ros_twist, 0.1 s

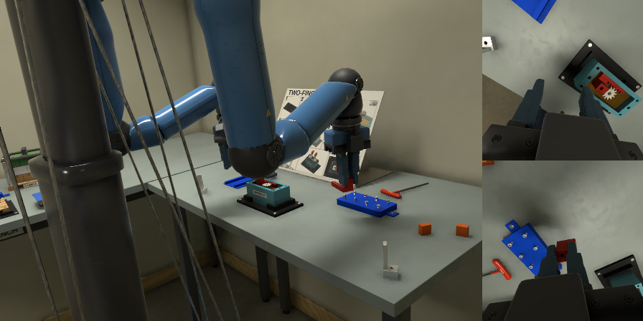R 420 -221 906, 0 0 -100, -86 51 0, 15. L 383 114 911, 8 1 -100, 29 -96 1, 52. Base. Camera -410 -699 1238, 68 68 -27, 68 -72 -10

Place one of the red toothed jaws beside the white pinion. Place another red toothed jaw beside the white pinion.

right_twist: {linear: {x: -0.002, y: 0.055, z: -0.003}, angular: {x: 0.00, y: 0.00, z: 0.17}}
right_gripper: {position: 0.009}
left_twist: {linear: {x: -0.008, y: 0.035, z: -0.008}, angular: {x: -0.10, y: -0.15, z: -0.72}}
left_gripper: {position: 0.052}
cmd_vel: {linear: {x: 0.000, y: 0.000}, angular: {z: 0.00}}
